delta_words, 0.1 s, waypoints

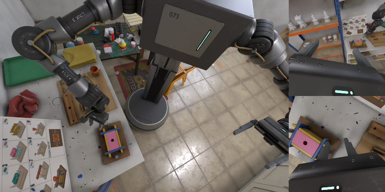R -169 766 166, -18 90 -39, -91 0 42, 46. L 421 410 34, -87 28 -40, -27 39 88, 110. Camera 862, 13 89 43, 99 -14 0

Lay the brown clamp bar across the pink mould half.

R left 126 down 12 away 81 tipnear 1 ccw 34 open 9 L left 1 up 1
